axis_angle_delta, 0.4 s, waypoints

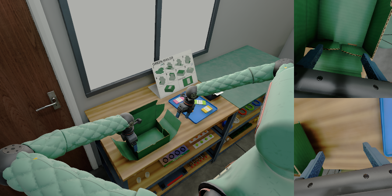R 636 -286 73, 1 28 -96, -4 -96 -28, 90. L 641 107 87, -2 -9 -100, -100 3 2, 90. Base. Camera 50 389 1022, 62 -42 -66, -56 -83 0

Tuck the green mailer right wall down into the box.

right position: 1.7 6.1 1.0; gripper: 5.0
left position: 0.0 -0.1 -0.6; rotation: 0.04 1.00 0.04 0.6
base: 0.0 0.0 0.0
